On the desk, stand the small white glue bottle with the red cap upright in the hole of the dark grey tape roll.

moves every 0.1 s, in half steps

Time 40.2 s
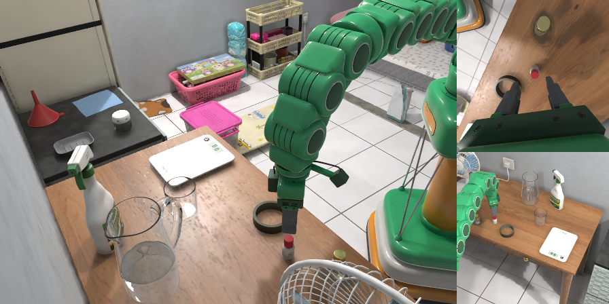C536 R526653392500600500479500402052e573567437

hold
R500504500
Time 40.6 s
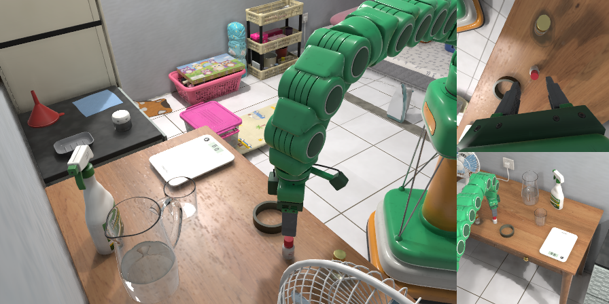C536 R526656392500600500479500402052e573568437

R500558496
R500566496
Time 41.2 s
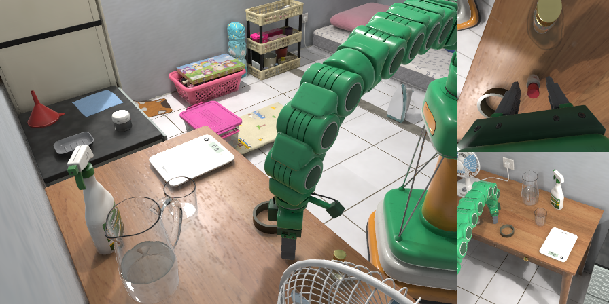C536 R526673391500600500479500402052e571579435

hold
hold
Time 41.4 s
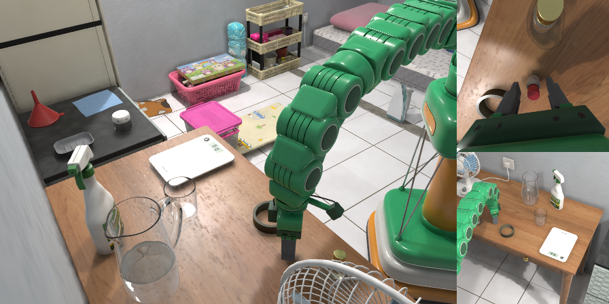C536 R526673391500600500479500402052e570580435

R500500500500500500469
hold
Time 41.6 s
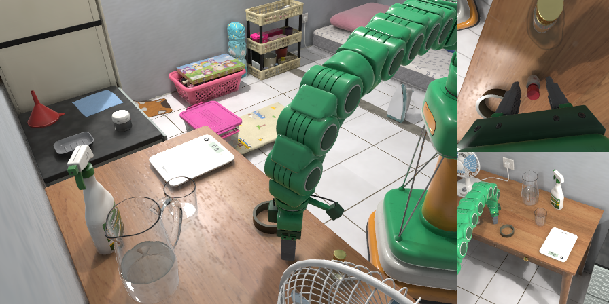C536 R526674391500600500479500402044e570580435

hold
hold
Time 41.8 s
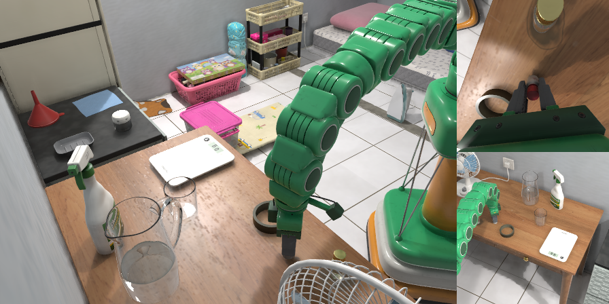C536 R526674391500600500479500402025e570580435

hold
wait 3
R500480504
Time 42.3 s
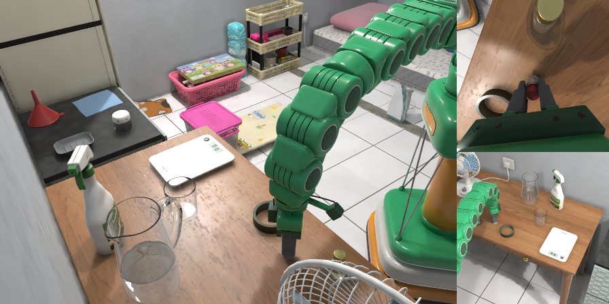C536 R526674391500600500479500402025e570580435

R500460508
R495442524
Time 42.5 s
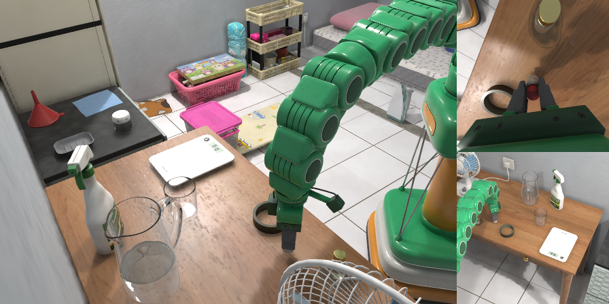C536 R526668392500600500479500402025e571576436

R489438543
R482450571
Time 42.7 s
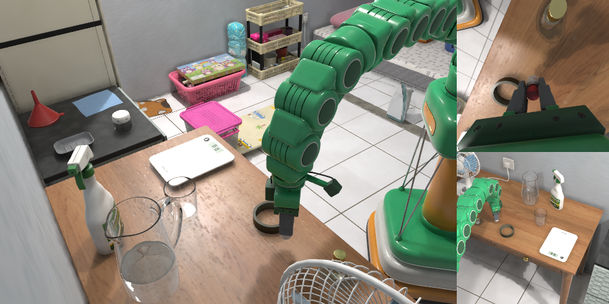C536 R525663396500600500479500402025e572570439

R477470591
R477496595
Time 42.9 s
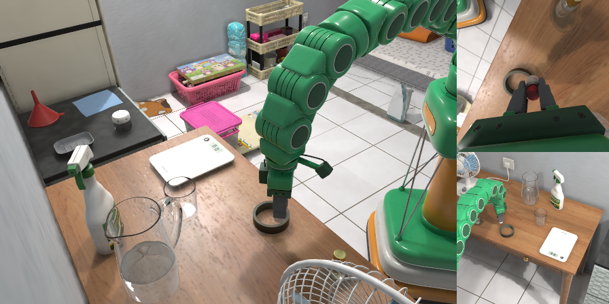C536 R522660406500600499478499402025e571564445

R479506579
R487518553
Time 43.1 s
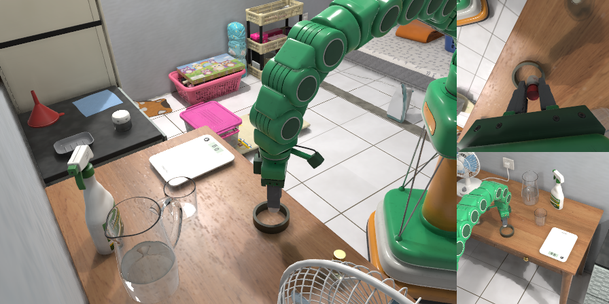C536 R520660415500600499478499402025e570562450

R492520530
R495514512
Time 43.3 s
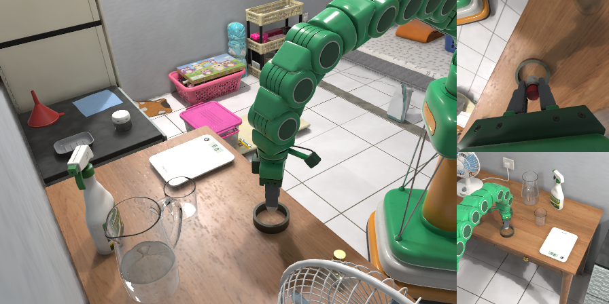C536 R519663418500600500478500402025e569563451

hold
R500500500
hold
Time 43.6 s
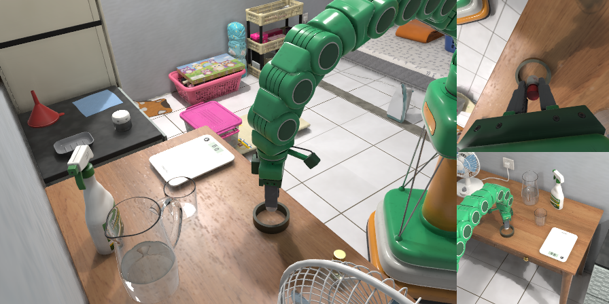C536 R519663418500600500478500402025e569563451

R500502500
R500520500
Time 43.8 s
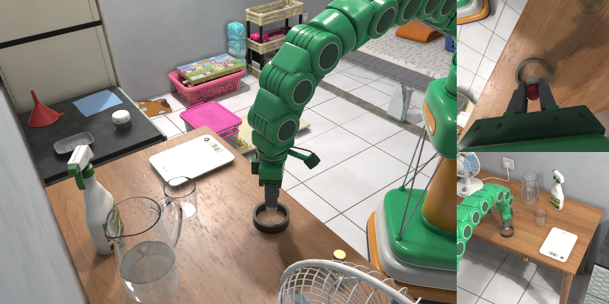C536 R519664418500600500479500402025e569563451

R500538502
R500542502
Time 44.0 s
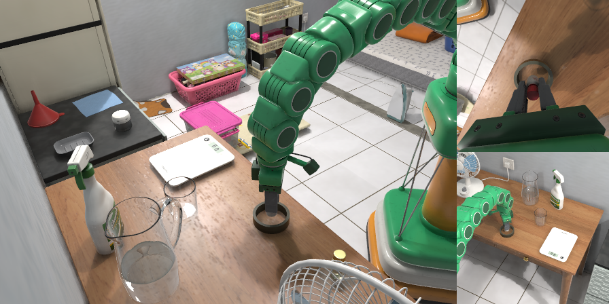C536 R519669419501600500479500402025e568566451

R498534502
R500524500
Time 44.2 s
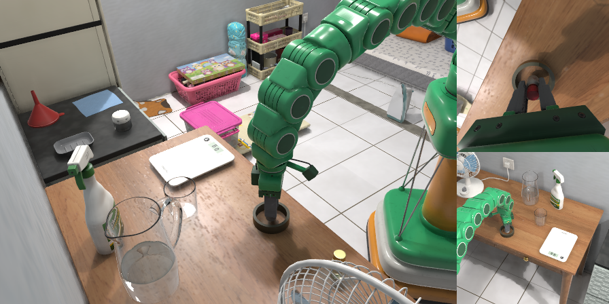C536 R519672419500600500479500402025e567569451

R500514500
hold
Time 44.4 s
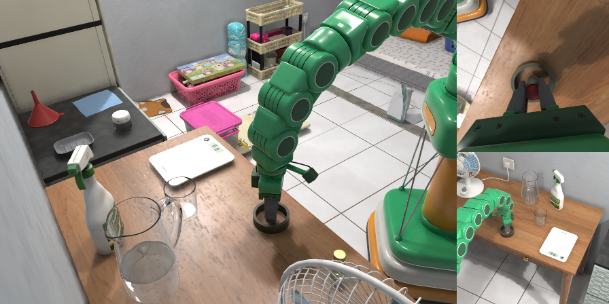C536 R519674419500600500479500402025e567570451

hold
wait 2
R502502500500500500515
